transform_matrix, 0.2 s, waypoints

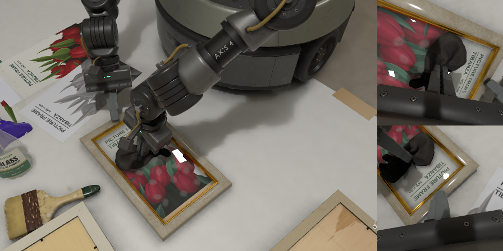R 518 1 35, 29 42 -86, 83 -56 0, 0. L 528 129 24, 10 -18 -98, 2 -98 18, 3. Camera 798 575 770, -42 -45 -79, -72 69 0
right matrix: 0.480 0.829 0.285 0.518 0.716 -0.559 0.419 0.001 0.507 0.002 -0.862 0.035; gripper: 0.000
left matrix: 0.994 0.024 0.104 0.528 0.043 -0.983 -0.180 0.129 0.098 0.184 -0.978 0.024; gripper: 0.003

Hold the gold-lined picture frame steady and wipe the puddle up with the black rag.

right matrix: 0.482 0.829 0.284 0.518 0.716 -0.560 0.417 0.001 0.505 0.002 -0.863 0.031
left matrix: 0.994 0.025 0.104 0.531 0.043 -0.983 -0.180 0.161 0.098 0.184 -0.978 0.022; gripper: 0.005
